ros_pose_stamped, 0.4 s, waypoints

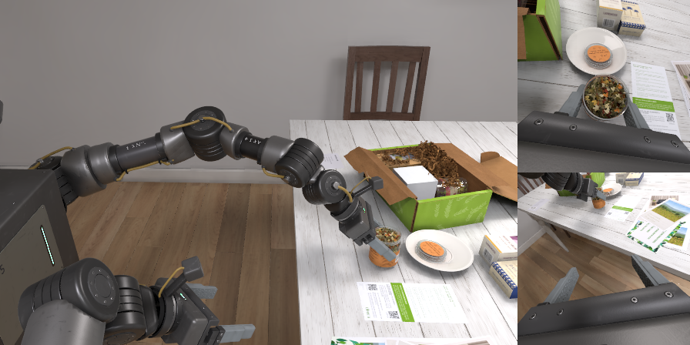R 510 -73 122, 62 54 -57, 66 -75 0, 96. L 843 201 45, 73 -6 -68, -8 -100 0, 62. Camera 588 -562 665, -4 87 -50, 100 4 -1
right_pose: {position: {x: 0.5103, y: -0.0734, z: 0.1220}, orientation: {x: -0.828, y: -0.314, z: -0.435, w: 0.163}}
right_gripper: {position: 0.0961}
left_pose: {position: {x: 0.8428, y: 0.2007, z: 0.0452}, orientation: {x: 0.916, y: -0.036, z: 0.399, w: 0.018}}
left_gripper: {position: 0.0617}

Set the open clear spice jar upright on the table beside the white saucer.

right_pose: {position: {x: 0.5104, y: -0.0734, z: 0.1220}, orientation: {x: -0.828, y: -0.314, z: -0.435, w: 0.163}}
left_pose: {position: {x: 0.8420, y: 0.2007, z: 0.0450}, orientation: {x: 0.916, y: -0.037, z: 0.398, w: 0.018}}
left_gripper: {position: 0.0777}
